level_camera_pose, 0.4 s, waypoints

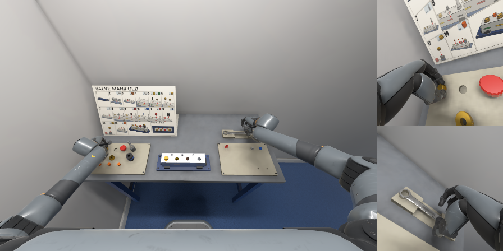R 350 691 512, 0 100 -1, 0 1 100, 16, tips 18 24 107, 26 69 109, 6 44 75, -13 40 66. L -497 736 409, 0 100 1, 50 0 -86, 12, tips 17 -34 122, 25 -62 124, 6 -62 124, -13 -41 58. Base. Head 0 52. Camera 752, 0 78 62, 100 0 0
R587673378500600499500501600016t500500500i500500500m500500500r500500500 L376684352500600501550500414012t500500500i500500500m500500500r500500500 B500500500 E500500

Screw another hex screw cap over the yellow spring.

R588673378500600499500501600016 L376679352500600501550500414000t501485495i499508497m500510496r500499499
